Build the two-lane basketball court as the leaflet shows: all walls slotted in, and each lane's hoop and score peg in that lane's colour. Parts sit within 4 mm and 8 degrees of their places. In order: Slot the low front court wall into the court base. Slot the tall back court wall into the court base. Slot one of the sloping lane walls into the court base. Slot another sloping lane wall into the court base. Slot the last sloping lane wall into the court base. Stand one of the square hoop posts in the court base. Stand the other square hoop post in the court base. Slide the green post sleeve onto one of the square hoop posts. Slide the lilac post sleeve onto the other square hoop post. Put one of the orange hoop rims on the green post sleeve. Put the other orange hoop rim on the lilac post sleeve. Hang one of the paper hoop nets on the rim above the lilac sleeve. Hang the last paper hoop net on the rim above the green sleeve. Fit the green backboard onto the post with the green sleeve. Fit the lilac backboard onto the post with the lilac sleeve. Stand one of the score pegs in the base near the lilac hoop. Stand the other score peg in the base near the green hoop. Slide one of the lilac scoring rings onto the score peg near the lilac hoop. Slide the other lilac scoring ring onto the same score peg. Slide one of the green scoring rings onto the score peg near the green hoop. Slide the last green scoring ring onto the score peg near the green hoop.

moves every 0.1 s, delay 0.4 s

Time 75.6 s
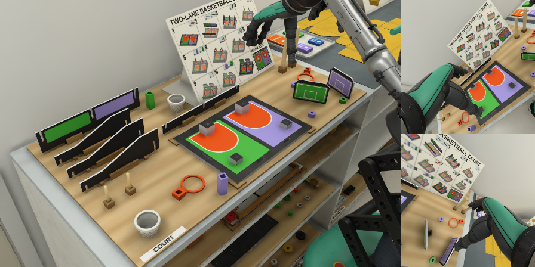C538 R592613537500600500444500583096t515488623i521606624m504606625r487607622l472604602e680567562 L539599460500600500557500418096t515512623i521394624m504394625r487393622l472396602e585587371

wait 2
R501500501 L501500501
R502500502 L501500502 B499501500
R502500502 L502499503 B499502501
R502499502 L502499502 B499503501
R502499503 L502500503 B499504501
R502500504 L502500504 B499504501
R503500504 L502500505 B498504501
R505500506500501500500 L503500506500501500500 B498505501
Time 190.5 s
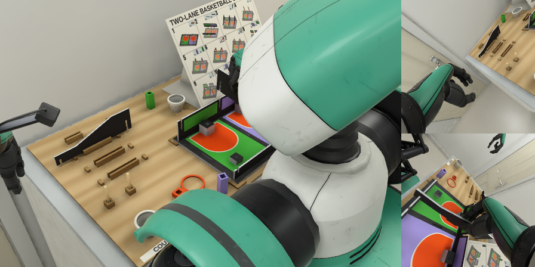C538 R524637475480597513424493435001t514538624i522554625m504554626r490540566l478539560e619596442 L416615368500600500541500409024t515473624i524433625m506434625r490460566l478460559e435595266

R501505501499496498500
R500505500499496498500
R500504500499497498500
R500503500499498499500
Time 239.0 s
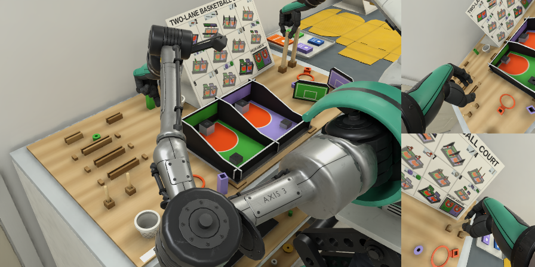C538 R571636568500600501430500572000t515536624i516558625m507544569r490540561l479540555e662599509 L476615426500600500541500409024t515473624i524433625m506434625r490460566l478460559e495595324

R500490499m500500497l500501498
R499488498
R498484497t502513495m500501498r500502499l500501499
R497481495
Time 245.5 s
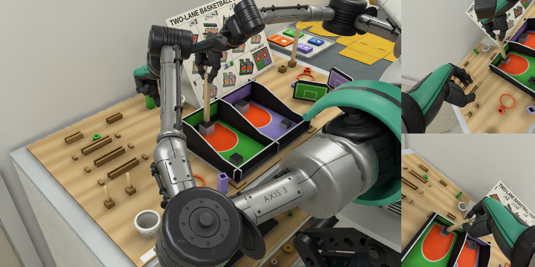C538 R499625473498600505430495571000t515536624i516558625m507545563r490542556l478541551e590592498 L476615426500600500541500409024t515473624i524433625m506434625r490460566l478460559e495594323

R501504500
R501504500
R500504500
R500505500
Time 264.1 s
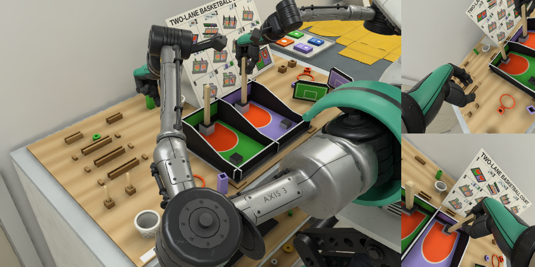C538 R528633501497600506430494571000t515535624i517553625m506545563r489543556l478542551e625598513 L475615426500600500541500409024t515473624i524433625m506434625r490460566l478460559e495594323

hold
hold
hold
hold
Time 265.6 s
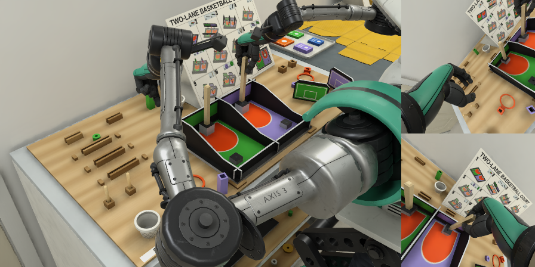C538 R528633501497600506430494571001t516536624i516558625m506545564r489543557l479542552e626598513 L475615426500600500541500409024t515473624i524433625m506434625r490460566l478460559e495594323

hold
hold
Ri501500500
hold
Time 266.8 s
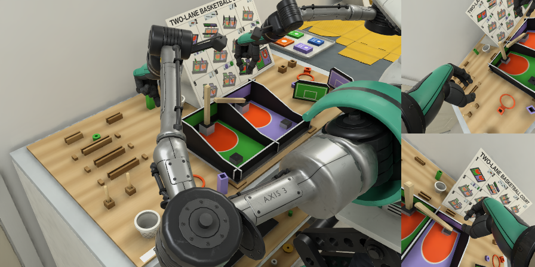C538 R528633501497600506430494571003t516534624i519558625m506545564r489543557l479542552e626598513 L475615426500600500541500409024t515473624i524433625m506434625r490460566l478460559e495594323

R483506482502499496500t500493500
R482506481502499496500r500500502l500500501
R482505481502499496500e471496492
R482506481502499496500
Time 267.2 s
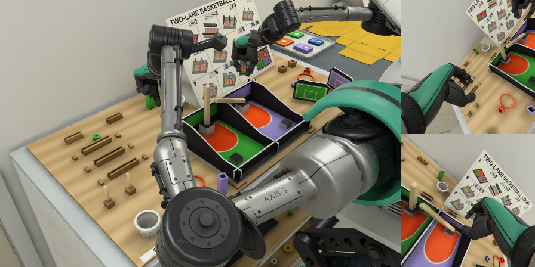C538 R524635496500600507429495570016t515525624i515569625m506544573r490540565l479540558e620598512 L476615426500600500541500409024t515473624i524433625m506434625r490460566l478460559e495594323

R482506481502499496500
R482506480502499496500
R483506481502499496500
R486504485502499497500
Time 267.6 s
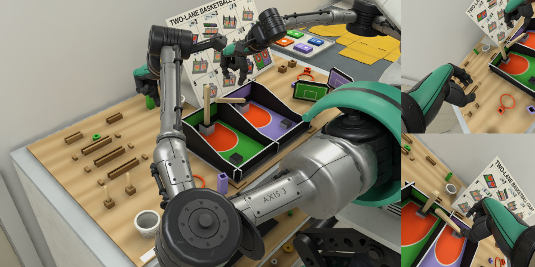C538 R517637489506599510428497569018t515523624i515570625m506543574r490540566l479540559e608598509 L476616426500600500541500409024t515473624i524433625m506434625r490460566l478460559e495595324

R490502490501499498500
R495501495
hold
hold
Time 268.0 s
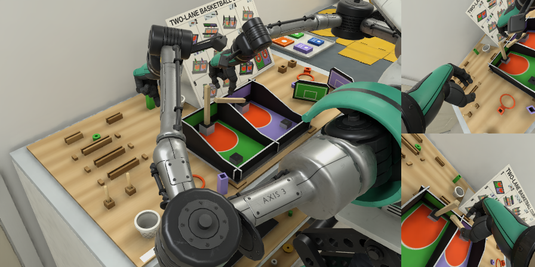C538 R509640481512598513427500568018t515523624i515570625m506543574r490540566l479540559e597598503 L475615426500600500541500409024t515473624i524433625m506434625r490460566l478460559e495595324

hold
hold
R501502500
R501506500
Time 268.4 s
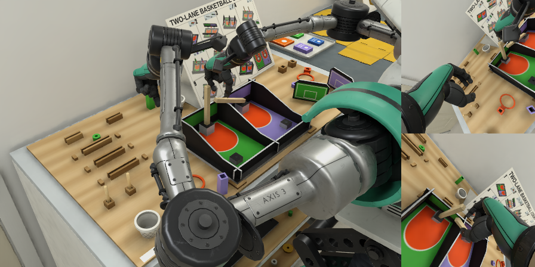C538 R509640480512598513427500568018t515523624i515570625m506543574r490540566l479540559e595598502 L476615426500600500541500409024t515473624i524433625m506434625r490460566l478460559e495595324

R502509501
R502511502
R502512503
R502512502e503502501
R502509501
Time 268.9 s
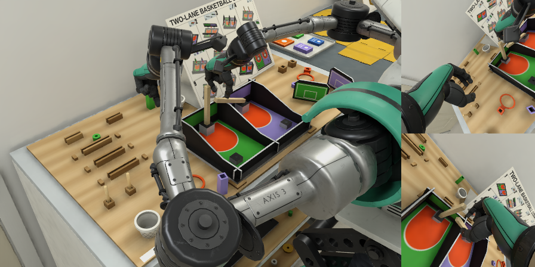C538 R509642481512598513426500568018t515523624i515570625m506543574r490540566l479540559e595599502 L475615426500600500541500409024t515473624i524433625m506434625r490460566l478460559e495595324

R502506501
hold
hold
hold
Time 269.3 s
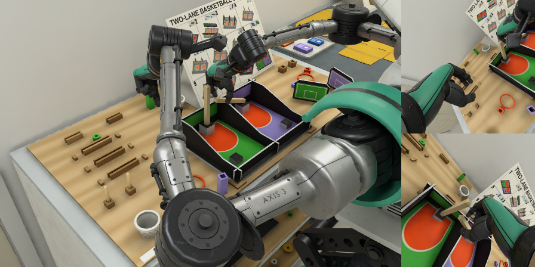C538 R510647481512598513427500568018t515523624i515570625m506543574r490540566l479540559e597600503 L475615426500600500541500409024t515473624i524433625m506434625r490460566l478460559e495594323

hold
R500500500
hold
hold
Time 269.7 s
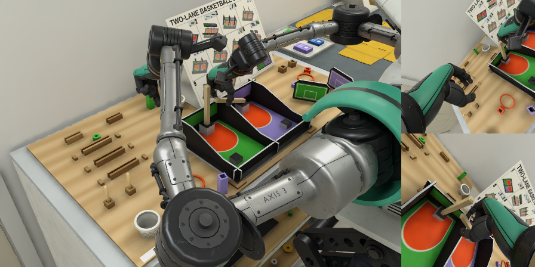C538 R510648482512598513427500568018t515523624i515570625m506543574r490540566l479540559e597601503 L475615426500600500541500409024t515473624i524433625m506434625r490460566l478460559e495594323

hold
Rt500505500i500496500l500499501
hold
Rt500505500i500496500
Rt500504500i500496500
Rt500504500i500496500
Rt500504500i500496500
Rt500504500i500496500
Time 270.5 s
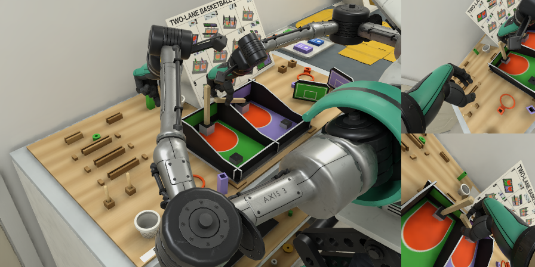C538 R510648482512598513427500568011t515528624i515566625m506543574r490540566l479539560e597601503 L475615426500600500541500409024t515473624i524433625m506434625r490460566l478460559e495594323

Rt500504500i500496500
Rt500504500i500495500
Rt500504500i501495500
Rt500501499i500498499
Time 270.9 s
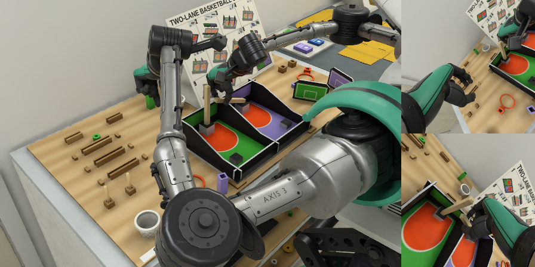C538 R510648482512598513426500568005t515532624i516562625m506543574r490540566l479539560e597601503 L475615426500600500541500409024t515473624i524433625m506434625r490460566l478460559e495594323

Rt501505498i501495498m500500499r500500498l500501498
Rt501509497i501492497m500500497r500500497l500500497
Ri501493498
Rm500500497r500500497l501500497
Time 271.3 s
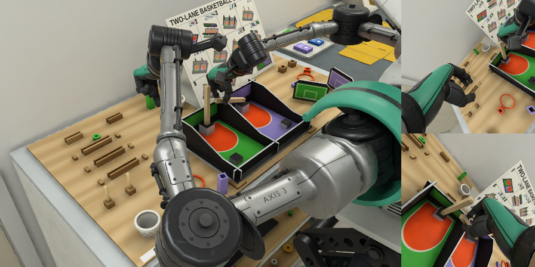C538 R510648482512598513426500568002t515534625i516559626m506543574r490540566l479539560e597601503 L475615426500600500541500409024t515473624i524433625m506434625r490460566l478460559e495594323

Rm500500497r500500497
Ri501492497m500500497l501501497
Rm500500497r500500497
hold
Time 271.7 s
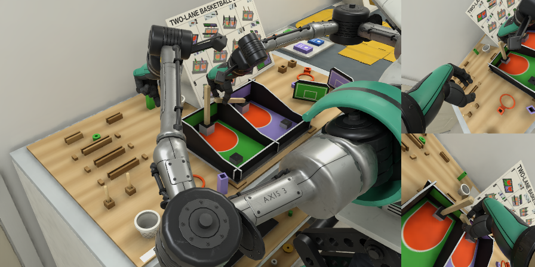C538 R510648482512598513426500568000t515536624i516558625m506544571r491540563l479539557e597601503 L475615426500600500541500409024t515473624i524433625m506434625r490460566l478460559e495594323

Ri501493498m500500497r499500497l500500498
hold
hold
Rm500500497r500501499l500501499
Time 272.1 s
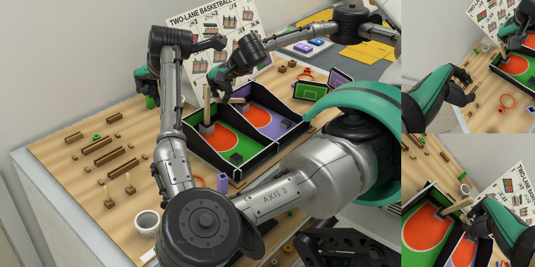C538 R510648482512598513427500568000t515536624i516558625m507544567r490540559l480540553e597601503 L475615426500600500541500409024t515473624i524433625m506434625r490460566l478460559e495594323

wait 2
R500498500m500501499r500501499l500501499
R501497501499500501500
R501495502497500503500
R502495502496500503500r500502499
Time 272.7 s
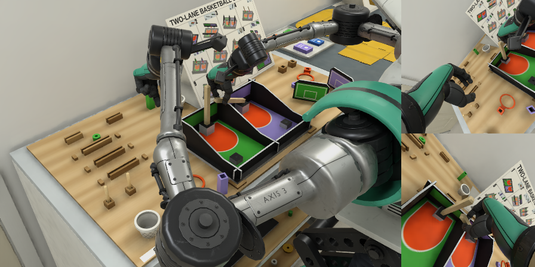C538 R510648482512598513427500568000t515536624i516558625m507544563r490541557l479541552e597601503 L475615426500600500541500409024t515473624i524433625m506434625r490460566l478460559e495594323

R503495503497501503500
R503494503497501504500
R502494503496500504500
R502494502495500504500
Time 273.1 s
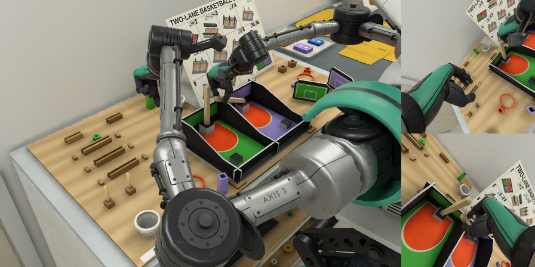C538 R510647482509599510427500568001t515536624i516558625m507545563r490541557l478542551e599601504 L475615426500600500541500409024t515473624i524433625m506434625r490460566l478460559e495594323

R503495502496500504500
R502496501497500503500
R501498501
hold
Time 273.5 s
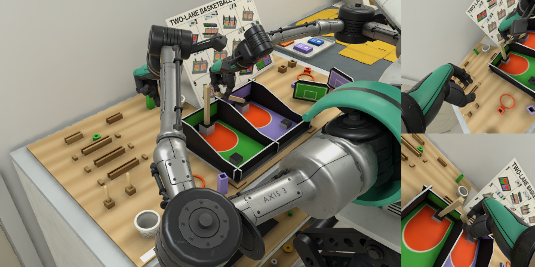C538 R511644483504600505427500568001t515536624i516558625m507545563r490543556l478542551e603602506 L475615426500600500541500409024t515473624i524433625m506434625r490460566l478460559e495594323

hold
hold
hold
R502498501498500501500
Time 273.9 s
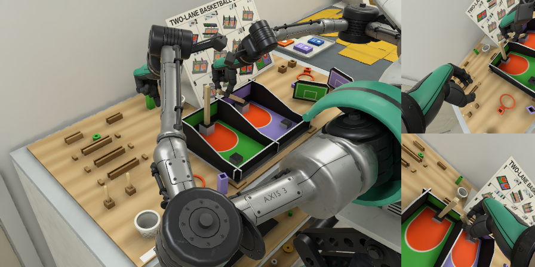C538 R511643483501600501427500568001t515536624i516558625m507545563r490543556l478542551e605602507 L476615426500600500541500409024t515473624i524433625m506434625r490460566l478460559e495594323

R503495503497500503500
R504493504495500505500
R505491505494500506500
R506491506493500507500
R506491506493501507500
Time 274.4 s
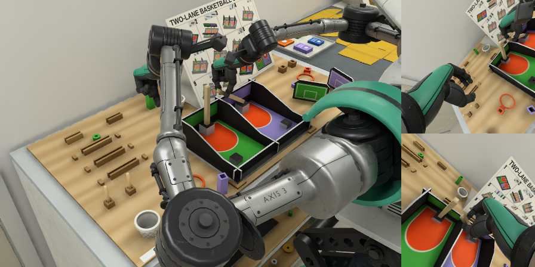C538 R512642484499600499427500568001t515536624i516558625m507545563r490543556l478542551e607602508 L475615426500600500541500409024t515473624i524433625m506434625r490460566l478460559e495594323

R507492506492501507500
R507492506492500507500
R507493507493500507500
R507493507493500507500e521501504
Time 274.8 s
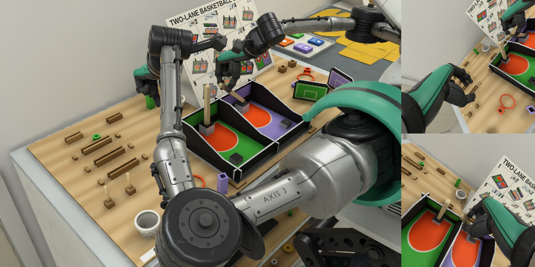C538 R513639486490599491427499569001t515536624i516558625m507545563r490543556l478542551e614604510 L475615426500600500541500409024t515473624i524433625m506434625r490460566l478460559e495594323

R507494507492500507500
R507494507492500507500
R507494508492500507500
R508495508492500507500
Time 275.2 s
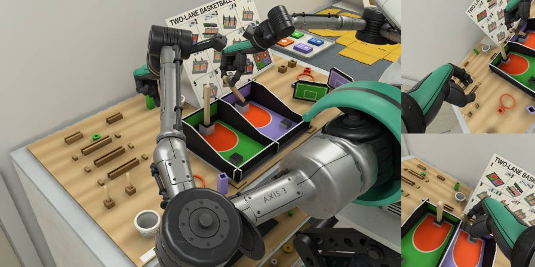C538 R516635488479595479428500569001t515536624i516558625m507545563r490543556l478542551e624606512 L475615426500600500541500409024t515473624i524433625m506434625r490460566l478460559e495595323

R508495508493501507500
R508496508493501507500
R508496508492500507500
R509497509492500507500
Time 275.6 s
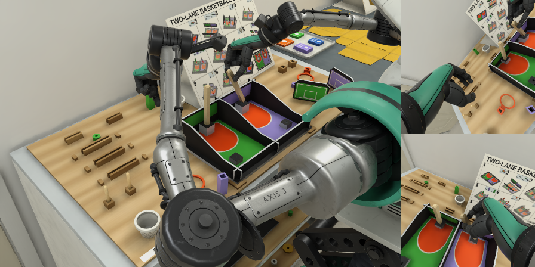C538 R518633491471590469428500569001t515536624i516558625m507545563r490543556l478542551e633607513 L475615426500600500541500409024t515473624i524433625m506434625r490460566l478460559e495595324

R509498509492500508500
R509499509492500508500
R508499509492501507500
R508499508492501507500
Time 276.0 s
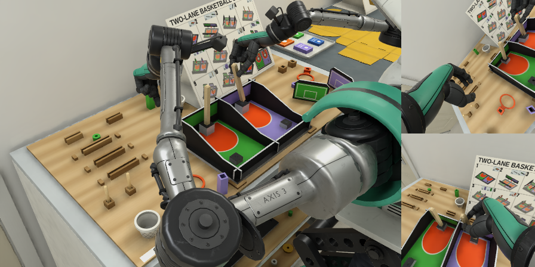C538 R522631494461583460428501570001t515536624i516558625m507545563r490543556l478542551e642609513 L475615426500600500541500409024t515473624i524433625m506434625r490460566l478460559e495595324

R509500509492500508500
R509501508493500507500
R507501507494500506500
R504500505496500504500
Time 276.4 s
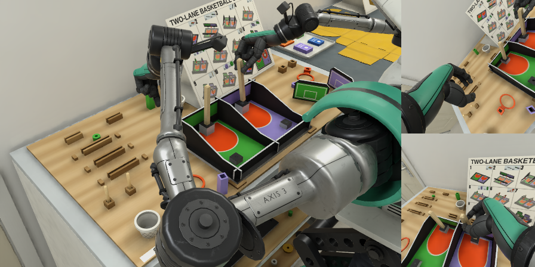C538 R525630498452573451429501570001t515536624i516558625m507545563r490543556l478542551e651610511 L476615426500600500541500409024t515473624i524433625m506434625r490460566l478460559e495595324

R502500503498500502500
hold
hold
hold
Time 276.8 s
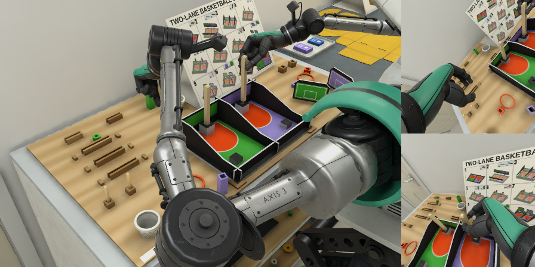C538 R528630501446563444429501570001t515536624i516558625m507545563r490543556l478542551e657610509 L476615426500600500541500409024t515473624i524433625m506434625r490460566l478460559e495595324

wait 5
R500500499
hold
hold
hold
R501501500499500501500
R501503500498500502500
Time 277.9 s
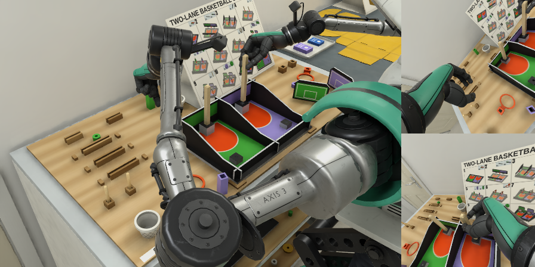C538 R528630501445562444429501570001t515536624i516558625m507545563r490543556l478542551e657610509 L476615426500600500541500409024t515473624i524433625m506434625r490460566l478460559e495595324

R501503500
R501502501499500502500
hold
hold
R500500500
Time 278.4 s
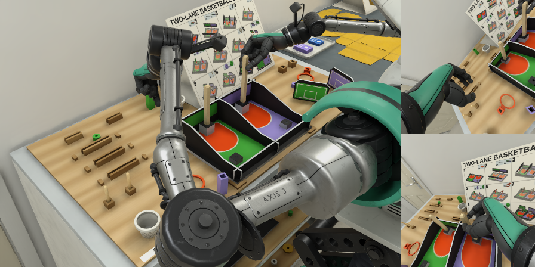C538 R528631501444560442429501570001t515536624i516558625m507545563r490543556l478542551e658611509 L476615426500600500541500409024t515473624i524433625m506434625r490460566l478460559e495595324

hold
hold
hold
hold
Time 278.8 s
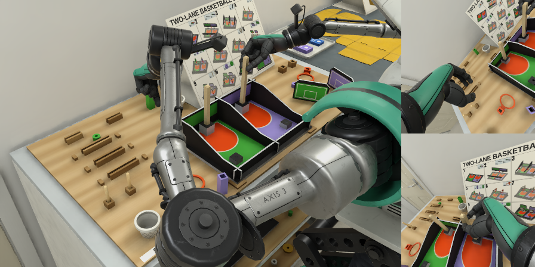C538 R528632501443559442429500570001t515536624i516558625m507545563r490543556l478542551e658611509 L475615426500600500541500409024t515473624i524433625m506434625r490460566l478460559e495595324

hold
R500500500
R500501500
R500502500
R500502500
R500502500
R500502500
R501502500
R501502500
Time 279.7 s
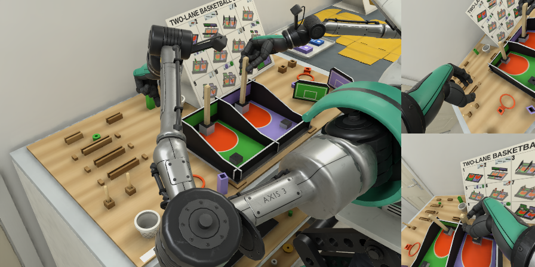C538 R528632501443559442429500570001t515536624i516558625m507545563r490543556l478542551e658611509 L475615426500600500541500409024t515473624i524433625m506434625r490460566l478460559e495595324

hold
hold
R500500500
hold
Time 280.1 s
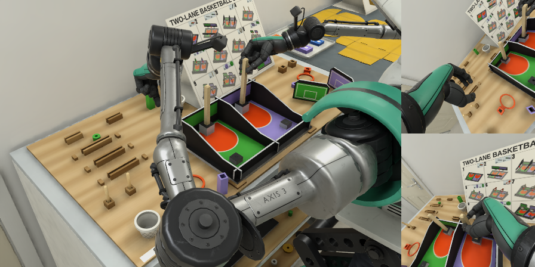C538 R528633501443559442429500570001t515536624i516558625m507545563r490543556l478542551e659612508 L475615426500600500541500409024t515473624i524433625m506434625r490460566l478460559e495595324

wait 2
R500501500
R500502500
R500503500
R500504500
R500505500e499498501
R500505501
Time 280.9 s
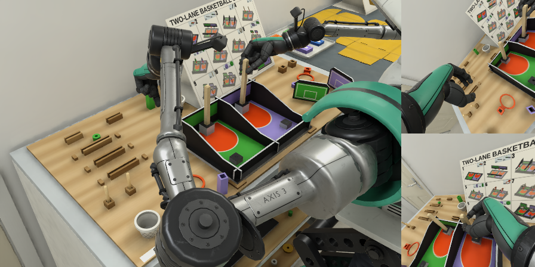C538 R528634501443559442429500570001t515536624i516558625m507545563r490543556l478542551e658612508 L476615426500600500541500409024t515473624i524433625m506434625r490460566l478460559e495595324

R500504501
R500505500
R500505500t501507498i501492497r499500500
R500505500
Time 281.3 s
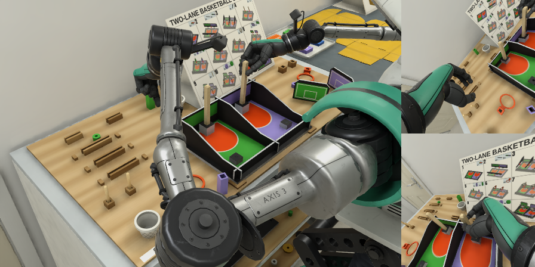C538 R528636501443559442428500570001t515536624i516558625m507545563r490543556l478542551e658612509 L476616426500600500541500409024t515473624i524433625m506434625r490460566l478460559e495595324

R500504500
R500504500
R500503500
R500502500
